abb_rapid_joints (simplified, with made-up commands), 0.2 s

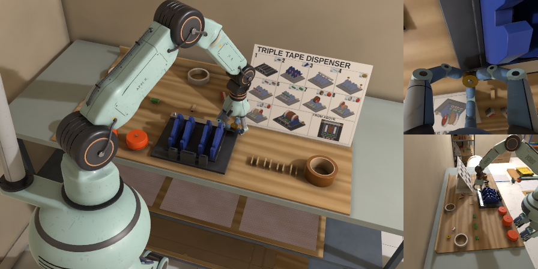R joints 30 43 92 6 39 -85, 459 -275 39, 0 0 -100, 63 77 0, 28, tips 0 -25 132, 18 9 132, -18 10 133. Torso joints 280. Base. Camera -612 -478 1035, 69 21 -69, 32 -95 3
MoveAbsJ [29.6,43.4,91.5,6.0,38.5,-84.9], v10, fine, tool0;
g_MoveTo 27.9;
Set_thumb [0.0,-25.2,132.5];
Set_index [18.0,9.5,131.7];
Set_middle [-17.5,10.2,132.6];
Set_torso [280.0];
Set_base [0.0,0.0,0.0];

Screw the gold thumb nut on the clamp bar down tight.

MoveAbsJ [29.6,43.6,91.3,6.0,38.6,-58.4], v10, fine, tool0;
g_MoveTo 24.1;
Set_thumb [0.0,-25.4,132.2];
Set_index [19.0,10.5,132.7];
Set_middle [-14.4,7.7,132.6];
Set_base [0.0,-0.1,0.0];
